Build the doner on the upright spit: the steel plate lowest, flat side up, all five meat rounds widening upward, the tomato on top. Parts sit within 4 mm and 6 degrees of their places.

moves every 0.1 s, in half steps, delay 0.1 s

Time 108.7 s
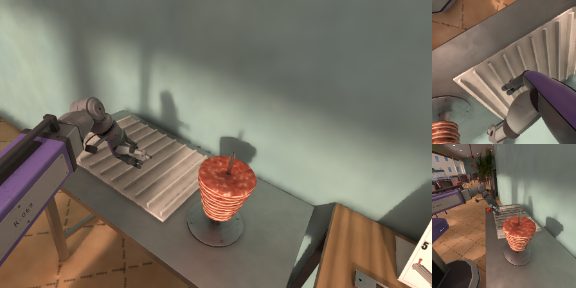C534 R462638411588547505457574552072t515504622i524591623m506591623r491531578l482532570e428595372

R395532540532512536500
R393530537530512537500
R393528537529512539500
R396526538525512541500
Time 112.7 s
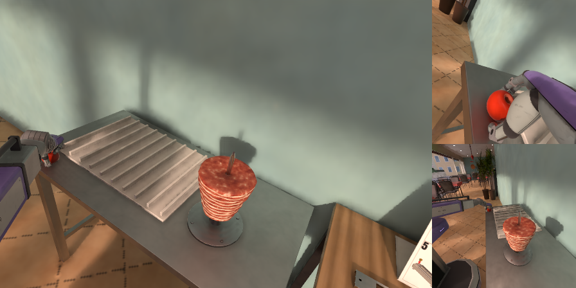C534 R371675444493598520469479593063t515508622i524585623m506586623r491531578l482532570e392627385

Rt500503500i500497500m500495500
Rt500503500m500495500
Rm500495500
Rt500499500m500498500
Rt500506499i500495500m500496499r500500499l501500500
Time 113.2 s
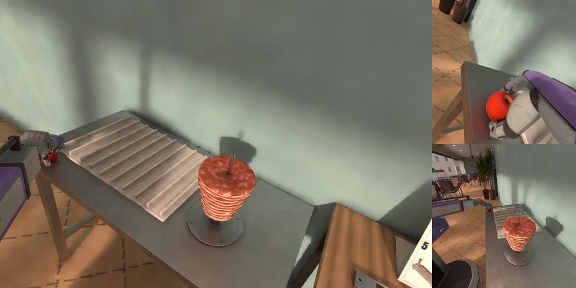C534 R371675444493598520469479593056t515510622i524582623m506581623r491531578l482532570e392627385

Rt500514498i499491500m500493498r500499496l501500497
Rt501519498i499489500m500490498l502499496
Rr500499496l502499496
Rt501519497i499488499m500489498r500499496l502499496
Rr500499496l501499496
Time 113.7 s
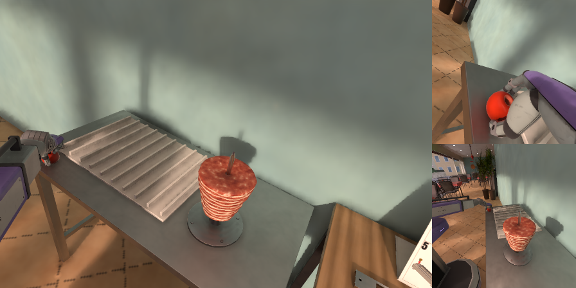C534 R371675444493598520469479593053t515512622i524579623m506580623r492530573l484531564e392627385

Rr500499496l501499496
Rr500499496l501500497
Rr500499496l500500497
Rr500499496
Rr500499496l500500498
hold
R500494500r500500497l500501499
